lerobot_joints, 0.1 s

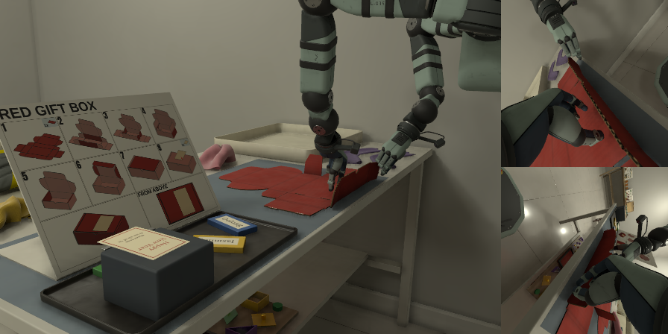R joints 98 33 4 128 -39 30 -148, 338 -155 813, 44 -8 -89, 10 99 -5, 0, tips 13 31 104, 14 46 105, 5 37 62, -8 34 55. L joints 102 8 18 102 -18 3 -93, 405 31 807, 6 0 -100, -5 100 0, 27, tips 13 -12 105, 13 -67 106, 5 -36 62, -9 -34 55. Torso joints 786. Base. Camera -48 1101 1123, 54 -81 -23, -83 -56 1
{"right_j1.pos": 97.5, "right_j2.pos": 33.1, "right_j3.pos": 4.4, "right_j4.pos": 128.5, "right_j5.pos": -39.4, "right_j6.pos": 29.6, "right_j7.pos": -147.6, "right_grip.pos": 0, "right_thumb_x.pos": 13.0, "right_thumb_y.pos": 30.9, "right_thumb_z.pos": 103.8, "right_index_x.pos": 13.7, "right_index_y.pos": 45.9, "right_index_z.pos": 104.8, "right_middle_x.pos": 5.3, "right_middle_y.pos": 36.5, "right_middle_z.pos": 61.9, "right_ring_x.pos": -8.4, "right_ring_y.pos": 33.9, "right_ring_z.pos": 55.2, "left_j1.pos": 101.8, "left_j2.pos": 7.6, "left_j3.pos": 18.2, "left_j4.pos": 102.4, "left_j5.pos": -17.7, "left_j6.pos": 2.8, "left_j7.pos": -92.7, "left_grip.pos": 34, "left_thumb_x.pos": 12.6, "left_thumb_y.pos": -11.6, "left_thumb_z.pos": 105.1, "left_index_x.pos": 12.5, "left_index_y.pos": -66.9, "left_index_z.pos": 105.5, "left_middle_x.pos": 5.5, "left_middle_y.pos": -36.4, "left_middle_z.pos": 62.1, "left_ring_x.pos": -8.6, "left_ring_y.pos": -33.6, "left_ring_z.pos": 55.3, "t1.pos": 786.0, "forward.pos": 0.0, "left.pos": 0.0, "turn_left.pos": 0.0}

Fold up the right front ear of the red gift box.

{"right_j1.pos": 97.8, "right_j2.pos": 35.2, "right_j3.pos": 1.9, "right_j4.pos": 124.9, "right_j5.pos": -40.0, "right_j6.pos": 23.7, "right_j7.pos": -147.6, "right_grip.pos": 0, "right_thumb_x.pos": 12.5, "right_thumb_y.pos": 29.4, "right_thumb_z.pos": 104.7, "right_index_x.pos": 12.9, "right_index_y.pos": 49.0, "right_index_z.pos": 105.3, "right_middle_x.pos": 5.7, "right_middle_y.pos": 36.5, "right_middle_z.pos": 62.3, "right_ring_x.pos": -8.4, "right_ring_y.pos": 34.4, "right_ring_z.pos": 55.5, "left_j1.pos": 99.0, "left_j2.pos": 7.7, "left_j3.pos": 17.3, "left_j4.pos": 102.1, "left_j5.pos": -19.2, "left_j6.pos": 4.4, "left_j7.pos": -95.1, "left_grip.pos": 35, "left_thumb_x.pos": 12.2, "left_thumb_y.pos": -11.1, "left_thumb_z.pos": 105.0, "left_index_x.pos": 12.7, "left_index_y.pos": -67.0, "left_index_z.pos": 105.5, "left_middle_x.pos": 5.5, "left_middle_y.pos": -36.4, "left_middle_z.pos": 62.0, "left_ring_x.pos": -8.6, "left_ring_y.pos": -33.6, "left_ring_z.pos": 55.4, "t1.pos": 786.0, "forward.pos": 0.0, "left.pos": 0.0, "turn_left.pos": 0.0}
